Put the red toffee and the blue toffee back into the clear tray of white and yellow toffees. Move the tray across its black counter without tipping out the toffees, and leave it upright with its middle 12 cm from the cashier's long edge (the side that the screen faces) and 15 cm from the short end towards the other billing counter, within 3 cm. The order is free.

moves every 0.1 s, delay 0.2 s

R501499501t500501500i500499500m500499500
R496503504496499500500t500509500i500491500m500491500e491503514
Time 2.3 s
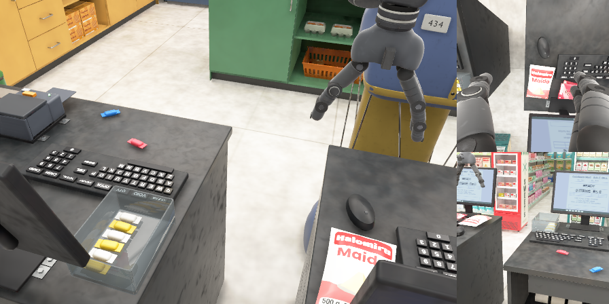C537 R567593400500600500596500470153t500408677i515590678m485590678e497499482

R489511510490497499500t500512500i500488500m500488500e478511533
R480516517486494499500t500511500i500489500m500489500e468523547
R472518521486492500500t500509499i500490499m500490499e462534555
R468519523487490500500t500507500i500489500m500489500e463539560
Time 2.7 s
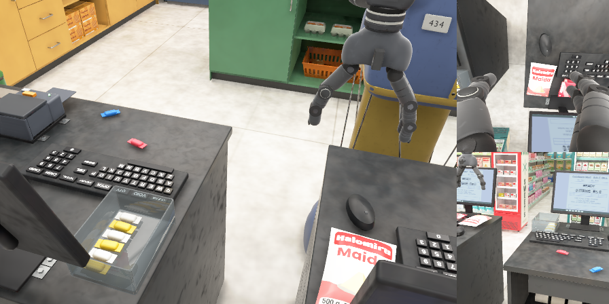C537 R561597403501599488597496475137t500420677i515579679m485579679e489503494

R466520524488490501500t500506500i500489500m500489500e466542564
R465519524490490502500t500506500i500489500m500489500e471544563
R464517525491490502500t500507500i500489500m500489500e475547566
R463516525492490503500t500507500i500489500m500489500e479547567
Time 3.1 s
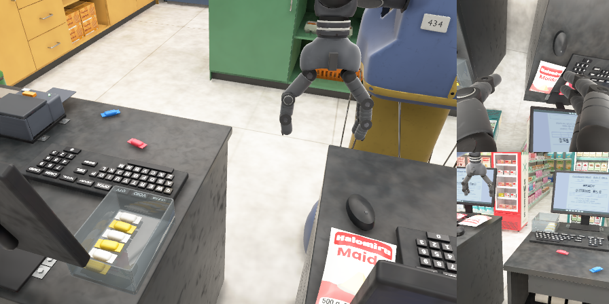C537 R546606413503596471599494491116t500428677i515566678m485566678e475520519

R462516526493490504500t500508500i500489500m500489500e485547565
R460515526495490504500t500508500i500488500m500488500e490547563
R459514527496489504500t500509500i500488500m500488500e496545560
R459513527498489505500t500509500i500488500m500488500
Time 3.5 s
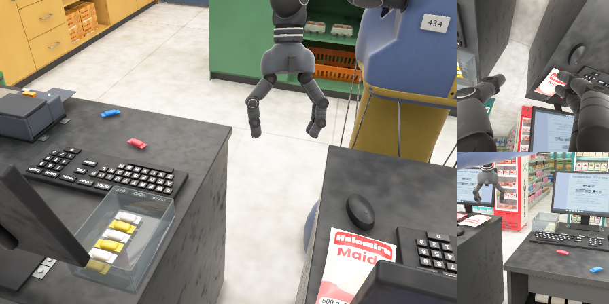C537 R531613422504593462600497505097t500435677i515555678m485555678e469534540

R460511526499490505500t500509500i500488500m500488500
R460511525499490505500t500509500i500488500m500488500
R460511526500490506500t500510500i500489500m500489500
R458511527500490506500t500511500i500494500m500494500
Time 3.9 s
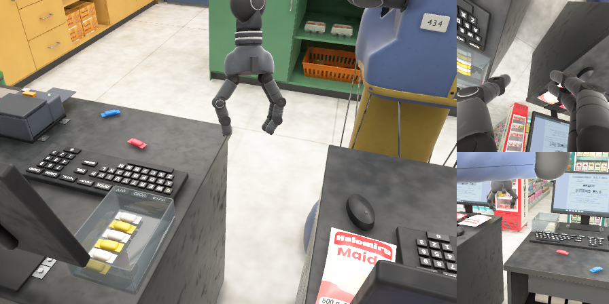C537 R510620435505591460597505524069t500447677i515539678m485539678e469555568

R459510526500489505500t500512500i500496500m500496500
R460509525501489505500t500512500e510527530
R462507523502490506500t500502499i500497499m500497499e507521520
R465506522503491505500t500509498i500492498m500492498e506513517
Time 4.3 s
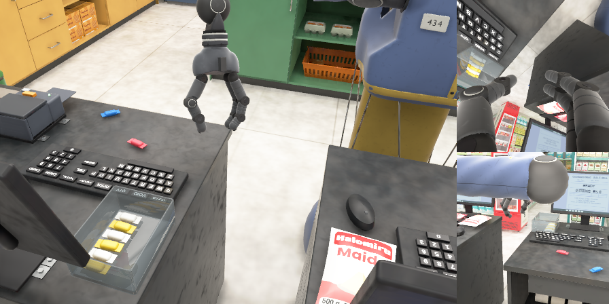C537 R491625446506592461591511540049t500461677i515532678m485532678e472568583

R472505518503493504500t500503499i500498499m500498499e504504511
R479502514503495504500t500510498i500495499m500495499e502497507
R484500510503496503500t500501501i500504501m500504501e501492505
R486501509503496503500e501491505
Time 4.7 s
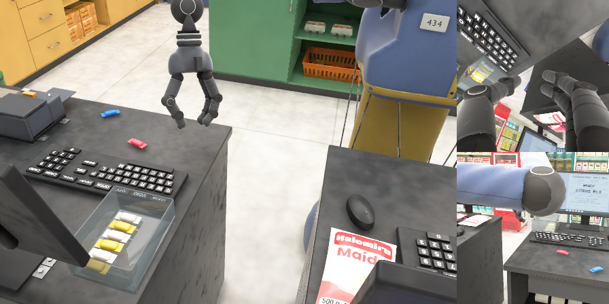C537 R478628454505593465585515550038t500467676i515528677m485528677e474570588

R485501510502496503500e501493505
R486501510502496502500e501492506
R488500508502497502500e500492503
R489500507503497502500e500491502
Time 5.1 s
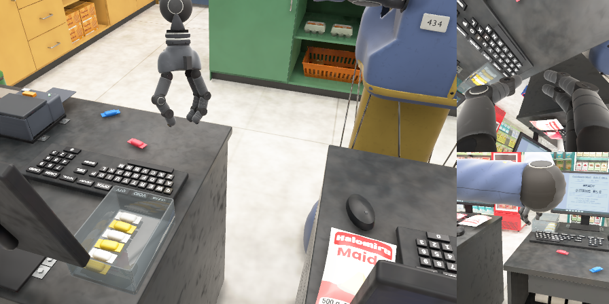C537 R472629458504595468582516556041t500467677i515531678m485531678e475568590

R489499507503497502500e500490502
R489500508502496501500e501491503
R489500508502496501500
R488500508502497502500
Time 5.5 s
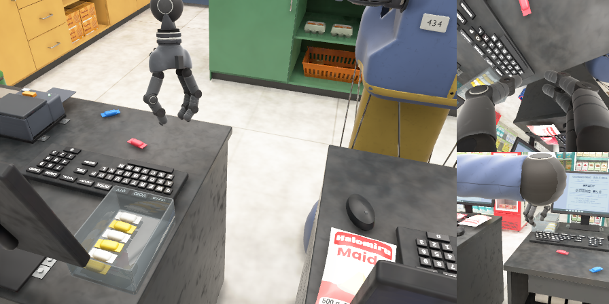C537 R466630461503596471578515560042t500467677i515531678m485531678e475564590

R489500508503497502500
R490499507503497502500
R491499507503497501500
R491499507502497501500
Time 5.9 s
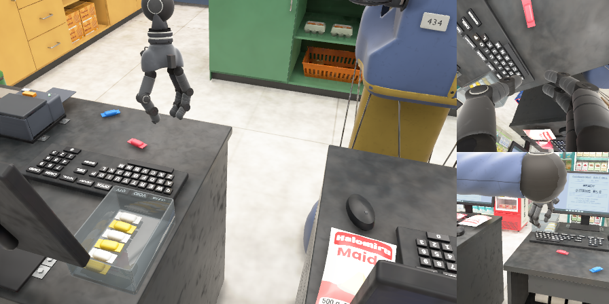C537 R460630465503597475574514565042t500467677i515531678m485531678e475560590

R491499507502498501500
R491499507502498502500
R491500507503497502500
R491499507503497501500e501482498
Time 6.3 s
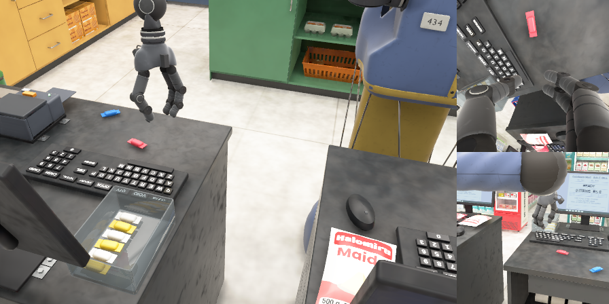C537 R455631467503598479572513569042t500467677i515531678m485531678e475557590

R491500507503497501500e501481499
R489498507503497501500e500482496
R487496508503496501500e500479494
R487498508504496501500e500481496
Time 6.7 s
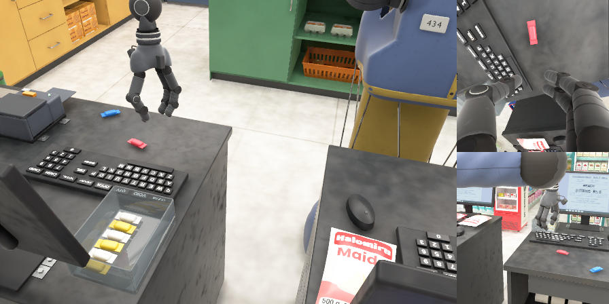C537 R453632469502598481570512571042t500467677i515531678m485531678e475554590

R488499508504496501500e499485493
R488498508504496501500e499486493
R489499508503497501500e500487495
R491500507503497502500e500490496
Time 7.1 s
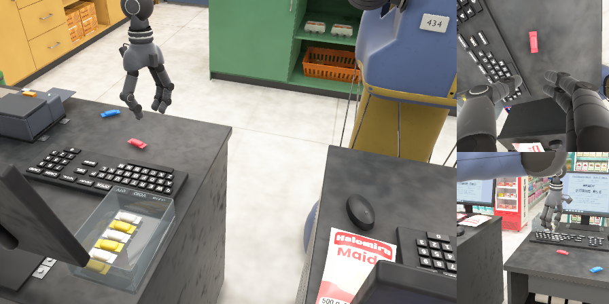C537 R447631473502599487565508575042t500467677i515531678m485531678e475546587

R492497506503497502500e500488496
R493497505503498501500e499489492
R493497505503498501500e499489491
R493498506503498501500e499489490
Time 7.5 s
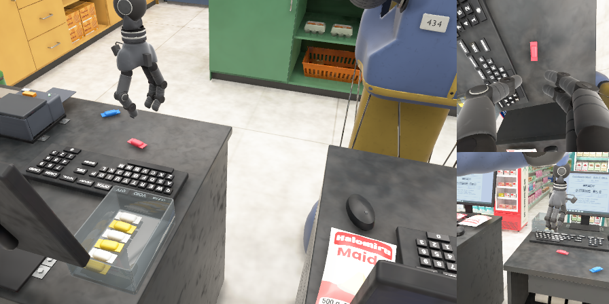C537 R443631475501600491562506578042t500467677i515531678m485531678e475541585

R493498506503498500500e499489490
R494498506503498500500e499490490
R493498506503497501500e499491491
R491498507503497501500e499491490
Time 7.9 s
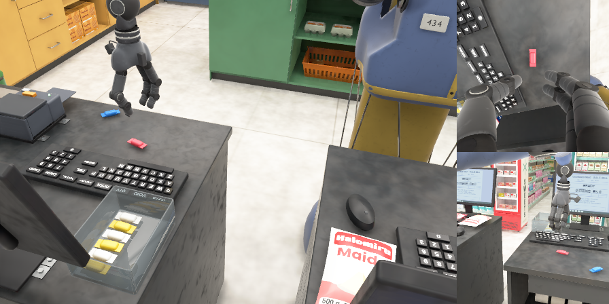C537 R440631477501600496560503580042t500467677i515531678m485531678e475536582

R493498505502498501500e499494492
R497499503e499499495
hold
R502498501500500500500
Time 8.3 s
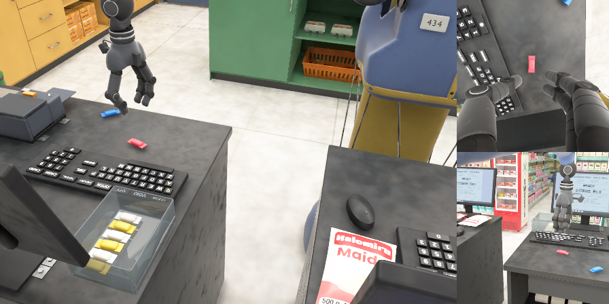C537 R436631479500600500557500582042t500467677i515531678m485531678e475531579

hold
hold
hold
R501498501
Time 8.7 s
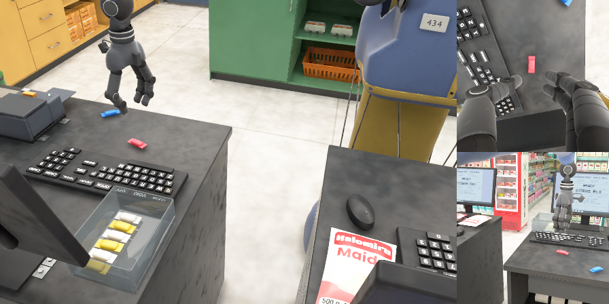C537 R436631479500600500557500582042t500467677i515531678m485531678e475531579

R502497502
hold
R502497501
hold
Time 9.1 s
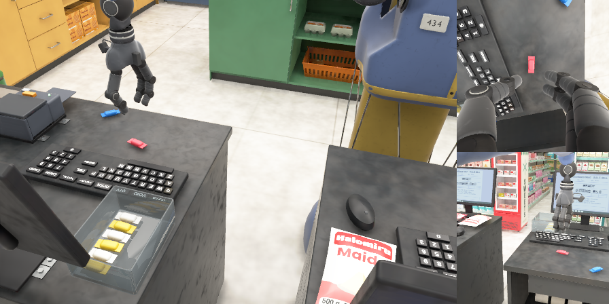C537 R436631480500600500557500582042t500467677i515531678m485531678e475531580

R501498500
hold
R501502501e499507499
R502509501e499514499
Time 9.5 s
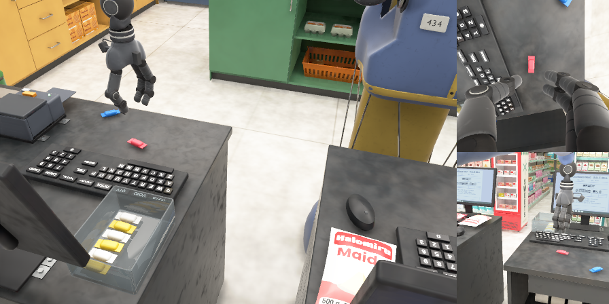C537 R436631479500600500557500582042t500467677i515531678m485531678e475531579

R502517501e499522499
R501522500e499526499
R501526500e498529498
R501524501e498527499
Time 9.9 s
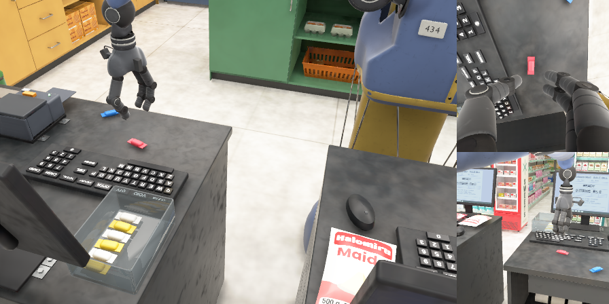C537 R436639479500600500557500582042t500467677i515531678m485531678e475538579

R502519501e499523499
R502517500e499522499
R502516500e499523499
R501517501e499523499
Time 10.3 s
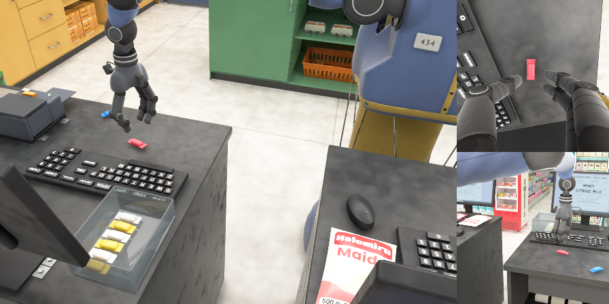C537 R436649479500600500557500582042t500467677i515531678m485531678e475547579

R501516501e499523499
R501511501e499520499
hold
hold
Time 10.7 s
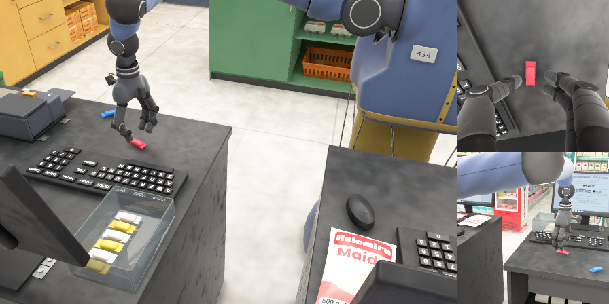C537 R436656479500600500557500582042t500467677i515531678m485531678e475555579

hold
hold
hold
R498505499500498501500e500496494
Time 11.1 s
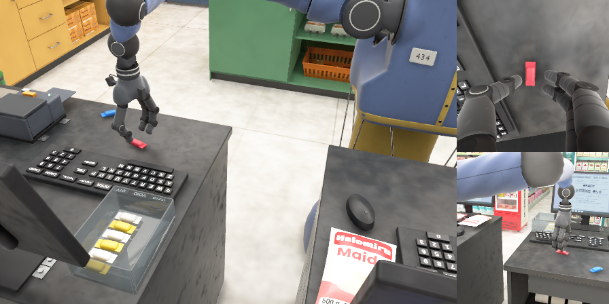C537 R436656480500600500557500582042t500467677i515531678m485531678e475556579

R495510498500496501500e501488491
R497510498e500491491
R499508500e500494495
R501504501e500498498
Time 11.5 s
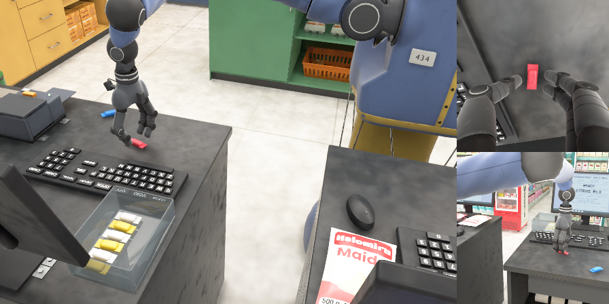C537 R434659479500600501554500584042t500467677i515531678m485531678e475551577

hold
hold
R501499500
R501501500e499500497
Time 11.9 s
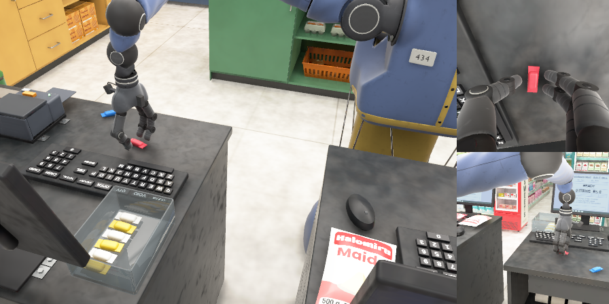C537 R434661479500600500554500584042t500467677i515531678m485531678e476550576

R501503501e500496495
R502504501e501493495
R501504500e501493495
R501498501e498506499
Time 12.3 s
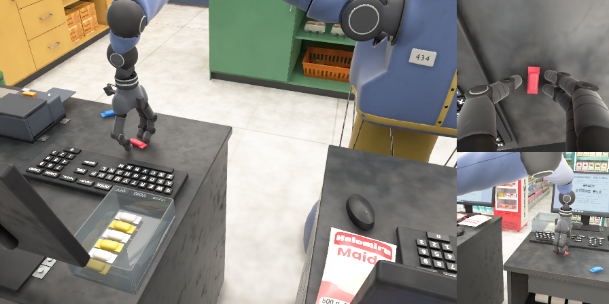C537 R434663479500600500554500584042t500467677i515531678m485531678e476547575

hold
hold
hold
hold
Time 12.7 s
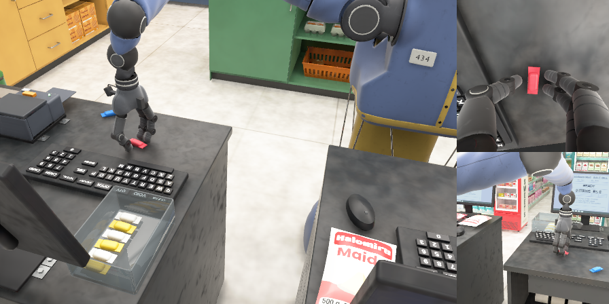C537 R434663479500600500554500584042t500467677i515531678m485532678e476548575

hold
Rt500504500i500496500m500496500
Rt500505500i500495500m500495500e499500497
Rt500505500e501493496
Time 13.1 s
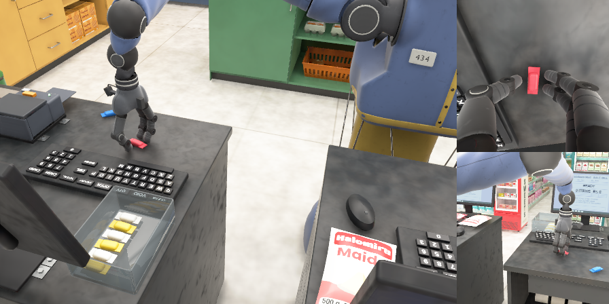C537 R434663479500600500554500584042t500467677i515531678m485531678e476548575

Rt500505500i500495500m500495500
R502498501t500505500i500495500m500495500
Rt500505500
Rt500505500i500495500m500495500
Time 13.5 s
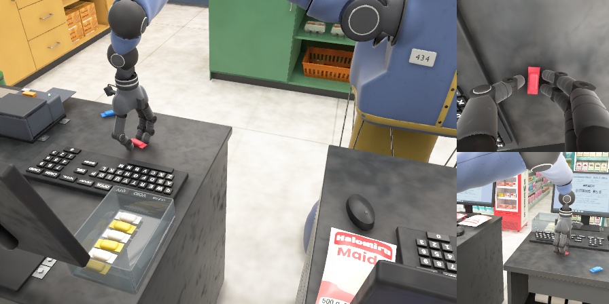C537 R434662479499600500554500584029t500474677i515525678m485525678e477545575

Rt500505500i500495500m500495500
Rt500505500
Rt500501500i500499500m500499500
Rt500503498i500498499m500498499
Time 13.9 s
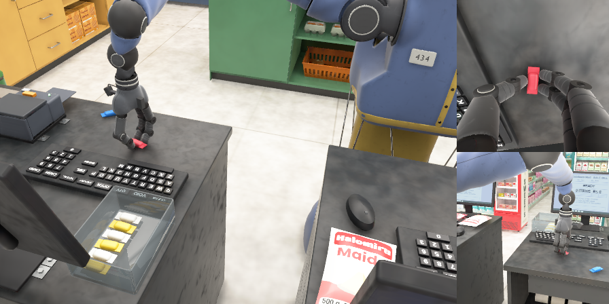C537 R434662479499600500554500584020t500479677i515521678m485521678e477545575

Rt500506497i500496498m500496498
Rt500508497i500494498m500494498
hold
hold
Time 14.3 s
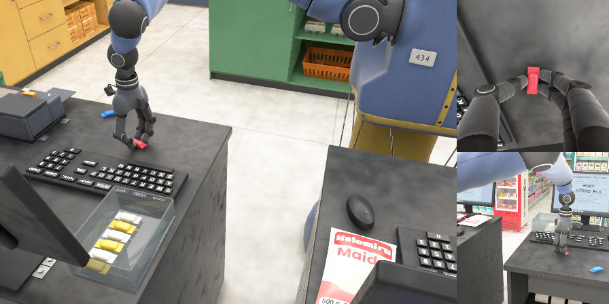C537 R434662479499600500554500584018t500480676i515520678m485520678e477545575

R501489500e503488495
R501479500500499500500e508473492
R502466497499498500500e509472495
R503457493498498500500
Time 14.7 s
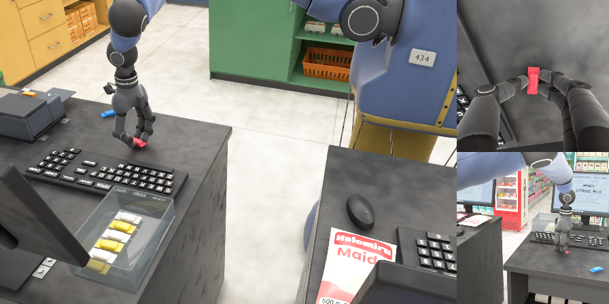C537 R434659479499600500553500585018t500480676i515520678m485520678e479538573

R504455484497497501500e511471492
R506460473496497501500e511468481
R509470462497497500500e505478473
R510481455497496500500e498492470
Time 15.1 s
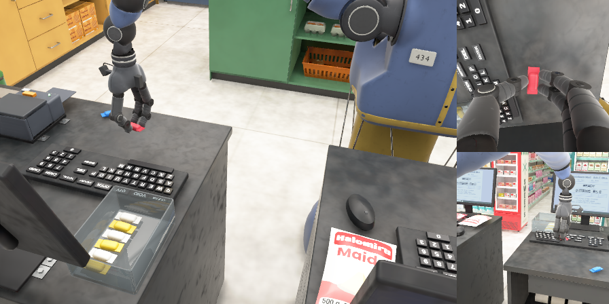C537 R436641471498600496550504587018t500480676i515520678m485520678e484524570

R510491452496496500500e495499468
R509496452496497501500
R510497452496497501500
R511497451496497500500
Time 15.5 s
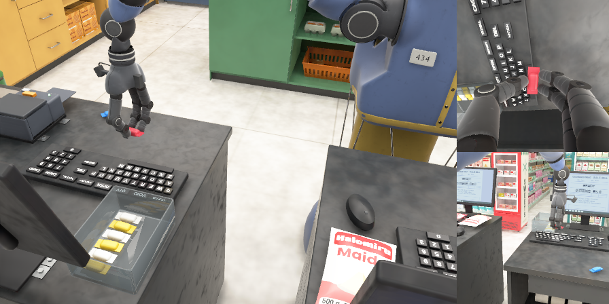C537 R440636451498600492545508589018t500480676i515520678m485520678e484520555

R511498451495497500500
R510498451495497501500
R510498451495497501500
R510497450495496501500
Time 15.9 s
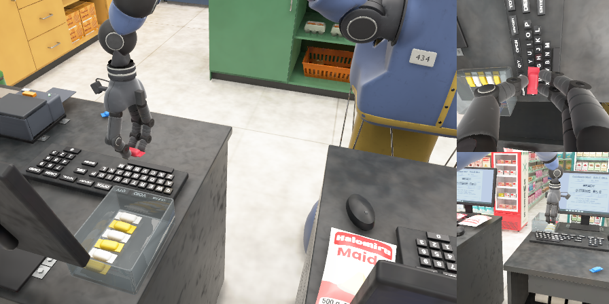C537 R444637429499599488541512590018t500480676i515520678m485520678e484519539

R510498452496496501500
R510498451496497501500e500507464
R510498451495497501500e498513467
R509498452495497501500e500511467
